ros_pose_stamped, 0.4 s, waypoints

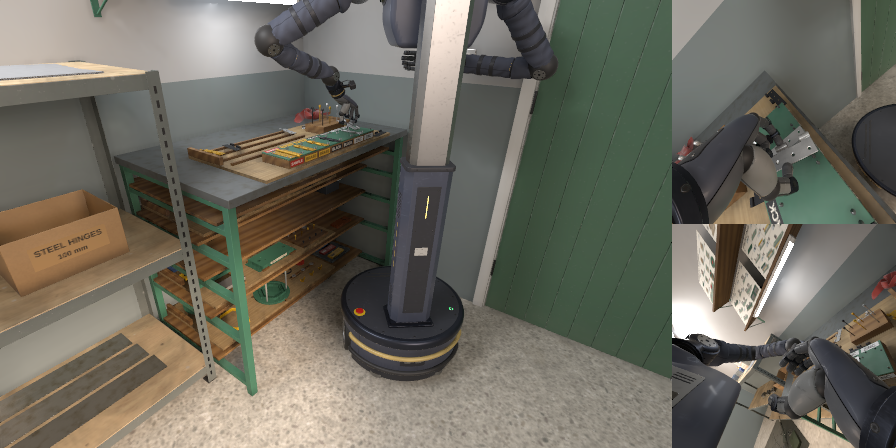R 235 -7 1221, -75 66 9, 66 75 -1, 45, tips 15 17 124, 21 77 125, 4 77 125, -12 78 122, -27 80 109. L 303 223 943, -7 3 -100, -66 75 7, 17, tips 17 -24 107, 17 -68 108, 6 -45 63, -10 -43 56, -22 -42 51. Base. Camera -1298 386 1314, 88 -6 -46, -7 -100 1
right_pose: {position: {x: 0.2354, y: -0.0065, z: 1.2208}, orientation: {x: -0.241, y: -0.629, z: -0.256, w: 0.693}}
right_gripper: {position: 0.0452}
right_thumb: {thumb_x: 0.0151, thumb_y: 0.0166, thumb_z: 0.1243}
right_index: {index_x: 0.0210, index_y: 0.0769, index_z: 0.1255}
right_middle: {middle_x: 0.0040, middle_y: 0.0767, middle_z: 0.1252}
right_ring: {ring_x: -0.0124, ring_y: 0.0776, ring_z: 0.1217}
right_little: {little_x: -0.0273, little_y: 0.0798, little_z: 0.1094}
left_pose: {position: {x: 0.3026, y: 0.2226, z: 0.9427}, orientation: {x: 0.354, y: -0.934, z: -0.027, w: 0.025}}
left_gripper: {position: 0.0171}
left_thumb: {thumb_x: 0.0175, thumb_y: -0.0241, thumb_z: 0.1071}
left_index: {index_x: 0.0170, index_y: -0.0678, index_z: 0.1084}
left_middle: {middle_x: 0.0063, middle_y: -0.0446, middle_z: 0.0627}
left_ring: {ring_x: -0.0103, ring_y: -0.0430, ring_z: 0.0561}
left_little: {little_x: -0.0220, little_y: -0.0417, little_z: 0.0508}
base: {forward: 0.0000, left: 0.0000, turn_left: 0.000}

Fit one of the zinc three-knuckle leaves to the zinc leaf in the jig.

right_pose: {position: {x: 0.2358, y: -0.0057, z: 1.2206}, orientation: {x: -0.242, y: -0.630, z: -0.257, w: 0.692}}
right_gripper: {position: 0.0453}
right_thumb: {thumb_x: 0.0151, thumb_y: 0.0158, thumb_z: 0.1244}
right_index: {index_x: 0.0210, index_y: 0.0777, index_z: 0.1256}
right_middle: {middle_x: 0.0040, middle_y: 0.0764, middle_z: 0.1249}
right_ring: {ring_x: -0.0125, ring_y: 0.0774, ring_z: 0.1217}
right_little: {little_x: -0.0273, little_y: 0.0796, little_z: 0.1094}
left_pose: {position: {x: 0.3061, y: 0.2234, z: 0.9206}, orientation: {x: 0.418, y: -0.908, z: 0.000, w: 0.001}}
left_gripper: {position: 0.0025}
left_thumb: {thumb_x: 0.0171, thumb_y: -0.0300, thumb_z: 0.1047}
left_index: {index_x: 0.0181, index_y: -0.0599, index_z: 0.1049}
left_middle: {middle_x: 0.0063, middle_y: -0.0448, middle_z: 0.0633}
left_ring: {ring_x: -0.0106, ring_y: -0.0424, ring_z: 0.0558}
left_little: {little_x: -0.0212, little_y: -0.0404, little_z: 0.0521}
